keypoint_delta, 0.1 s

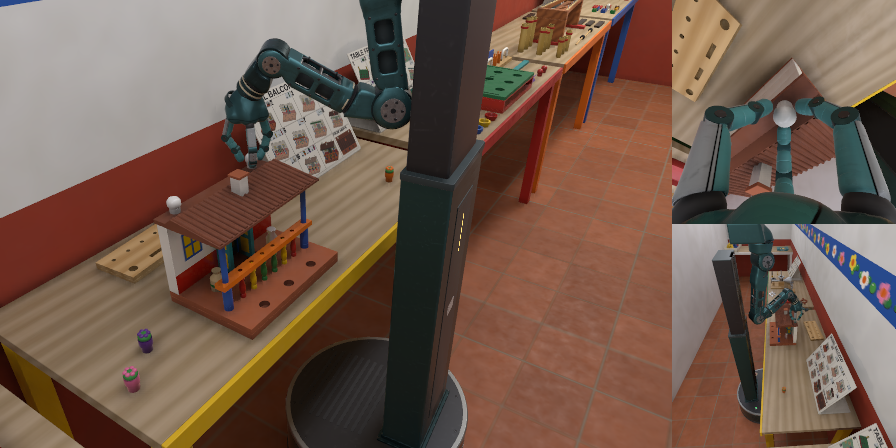R -195 536 1159, 0 100 0, 97 1 -25, 32, tips 0 -24 152, 21 12 153, -21 12 153. Base. Camera 774, 0 53 85, 100 0 0

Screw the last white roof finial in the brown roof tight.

R500500500504500499496500501t500501500i498499500m502500500 B500500500
